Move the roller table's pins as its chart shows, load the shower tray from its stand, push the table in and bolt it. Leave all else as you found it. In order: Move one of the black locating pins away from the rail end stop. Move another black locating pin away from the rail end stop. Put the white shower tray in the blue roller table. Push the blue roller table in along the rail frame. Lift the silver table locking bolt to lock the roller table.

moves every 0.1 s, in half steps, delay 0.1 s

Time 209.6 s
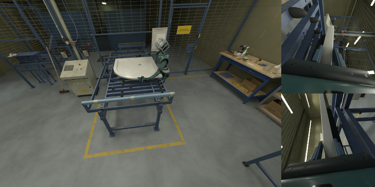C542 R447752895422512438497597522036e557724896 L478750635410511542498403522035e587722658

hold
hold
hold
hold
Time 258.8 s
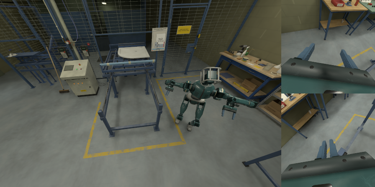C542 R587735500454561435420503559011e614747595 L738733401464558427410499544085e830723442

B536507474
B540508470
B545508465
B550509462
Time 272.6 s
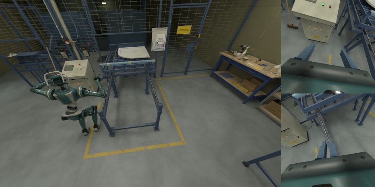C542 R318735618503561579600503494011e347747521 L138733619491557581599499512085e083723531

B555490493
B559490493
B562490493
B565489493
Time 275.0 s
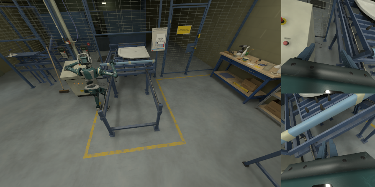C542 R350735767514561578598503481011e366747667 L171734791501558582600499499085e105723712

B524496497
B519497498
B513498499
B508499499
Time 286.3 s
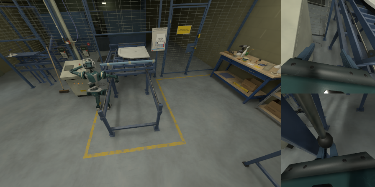C542 R306893825454554571584500554011e342802742 L174762803502558582600499498085e108751727

R496480505
R495476506
R494472508
R500498500500500500500
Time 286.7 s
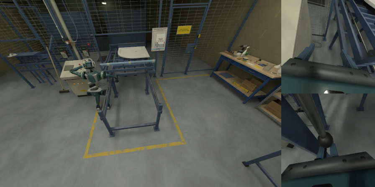C542 R307892824455555571584500554012e343801741 L175762803502558582600499498085e108751727

hold
hold
hold
hold
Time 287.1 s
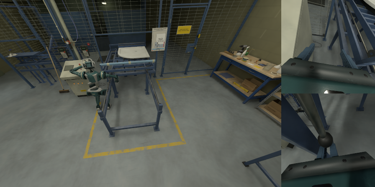C542 R307891824455554571584500554011e343801741 L174762803502558582600499498085e108751727

hold
R500502497
R502506494
R510512485502500501500
R518518471502500501511
R525516459
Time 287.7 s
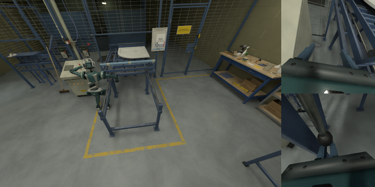C542 R307892823454554571584500554011e343802741 L174762803502558582600499498085e108751727

R529508454500500500519
R533496452
R535484453500500500521
R533464462
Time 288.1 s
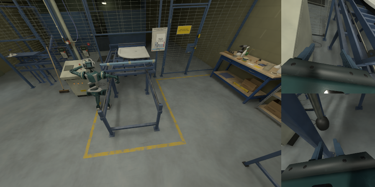C542 R313894815454553571584500554033e349801735 L174762803502558582600499498085e108751727

R530448472500498500528
R529438480
R529436480500500500529
R529432482
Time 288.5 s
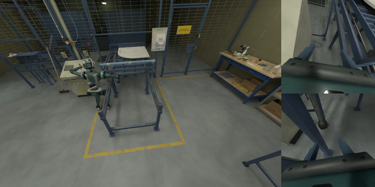C542 R320886807454553571584500554064e358792727 L174762803502558582600499498085e108751727

R529432482502500501529
R527436483
R525444484500498500514
R519458489
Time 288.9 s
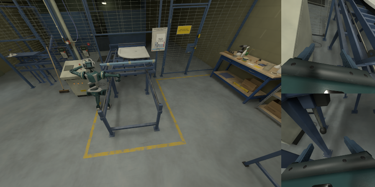C542 R327871803455553572584500554100e366780719 L174762803502558582600499498085e108751727

R511474493
hold
R501498498
hold
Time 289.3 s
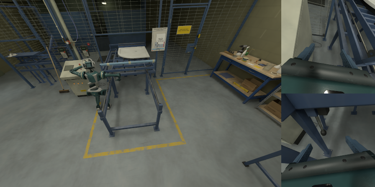C542 R330863801454553571584499554110e368775716 L174762803502558582600499498085e108751727

hold
hold
hold
hold
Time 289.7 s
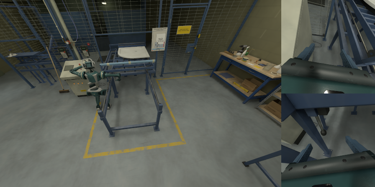C542 R330863801454553571584500554110e368775715 L174762803502558582600499498085e108751727

hold
hold
hold
hold
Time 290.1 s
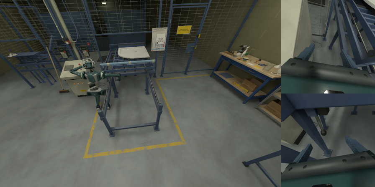C542 R330863801454553571584500554110e368775715 L174762803502558582600499498085e108751727

done
